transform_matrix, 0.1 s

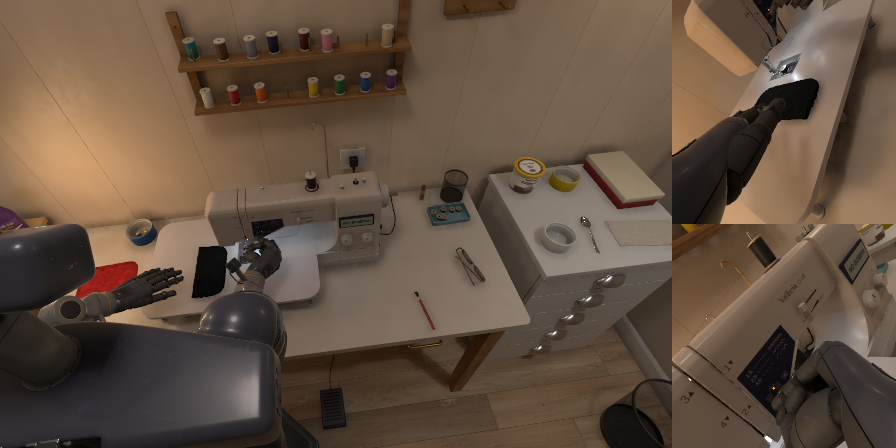R 486 -170 929, 90 36 -24, 37 -93 0, 0, tips 21 44 80, 17 48 124, 6 44 74, -10 40 66, -22 39 60. L 363 124 842, 15 -7 -99, -70 70 -15, 29, tips 56 -104 74, 27 -144 97, 4 -153 101, -18 -145 98, -40 -123 85. Base. Camera -173 -343 1749, 64 -5 -77, -12 -99 -4
right matrix: 0.222 0.367 0.903 0.486 0.091 -0.930 0.356 -0.170 0.971 0.003 -0.240 0.929; gripper: 0.000; thumb: 0.021 0.044 0.080; index: 0.017 0.048 0.124; middle: 0.006 0.044 0.074; ring: -0.010 0.040 0.066; little: -0.022 0.039 0.060
left matrix: -0.698 -0.701 0.146 0.363 -0.715 0.696 -0.071 0.124 -0.052 -0.154 -0.987 0.842; gripper: 0.029; thumb: 0.056 -0.104 0.074; index: 0.027 -0.144 0.097; middle: 0.004 -0.153 0.101; ring: -0.018 -0.145 0.098; little: -0.040 -0.123 0.085
base: 0.000 0.000 0.000

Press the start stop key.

right matrix: 0.223 0.367 0.903 0.486 0.092 -0.930 0.356 -0.170 0.971 0.004 -0.241 0.928; ring: -0.010 0.040 0.067; little: -0.022 0.038 0.060
left index: 0.027 -0.143 0.098; little: -0.040 -0.122 0.085
